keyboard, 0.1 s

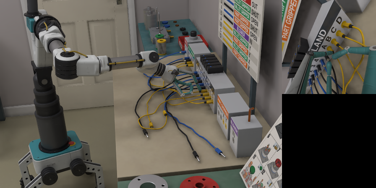R 226 808 1645, 86 51 7, -51 86 -4, 15, tips 0 10 195, 14 8 146, -13 8 146. Base. Camera 877, -3 45 89, 100 6 0

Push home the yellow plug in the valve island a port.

> a2 z5 thumb 0 -1 0
